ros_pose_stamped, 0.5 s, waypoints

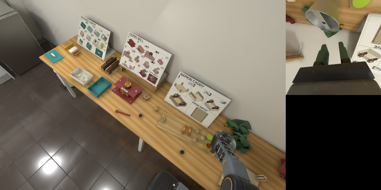R 115 -500 183, -28 -71 -65, 93 -2 -37, 31. Base. Camera 397 94 1121, 31 -43 -85, -76 -65 5
pose: {position: {x: 0.1145, y: -0.4997, z: 0.1826}, orientation: {x: 0.596, y: 0.684, z: -0.396, w: 0.142}}
gripper: {position: 0.0311}
base: {forward: 0.0000, left: 0.0000, turn_left: 0.000}

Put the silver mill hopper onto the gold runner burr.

pose: {position: {x: 0.0622, y: -0.5156, z: 0.1768}, orientation: {x: 0.671, y: 0.686, z: -0.281, w: -0.022}}
gripper: {position: 0.0448}
base: {forward: -0.0001, left: 0.0000, turn_left: 0.000}
